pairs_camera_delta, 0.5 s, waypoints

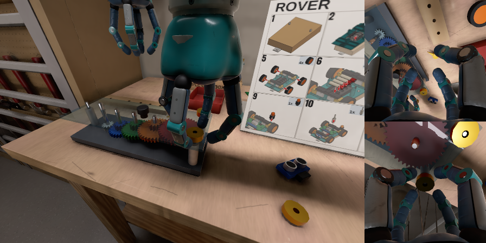R 19 11 186, 0 84 54, 87 27 -42, 35, tips 0 -24 123, 25 0 123, 0 24 123, -25 0 123. L -102 -170 306, 0 84 54, -7 -54 84, 36, tips 0 25 123, 24 0 123, 0 -25 123, -25 0 123. Base. Head 26 33. Camera 198, 0 -84 -55

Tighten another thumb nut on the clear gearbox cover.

R: position x=+0 y=+0 z=+0 rotation rx=+0.0 ry=-0.2 rz=-0.2 grip=-9 thumb thumb_x=+0 thumb_y=+6 thumb_z=+0 index index_x=-7 index_y=+0 index_z=+0 middle middle_x=+0 middle_y=-4 middle_z=+0 ring ring_x=+5 ring_y=+0 ring_z=+0 | L: position x=+0 y=+0 z=+0 thumb thumb_x=+0 thumb_y=+0 thumb_z=+0 index index_x=+0 index_y=+0 index_z=+0 middle middle_x=+0 middle_y=+0 middle_z=+0 ring ring_x=+0 ring_y=+0 ring_z=+0 | base forward=+0 left=+0 turn_left=+0.0
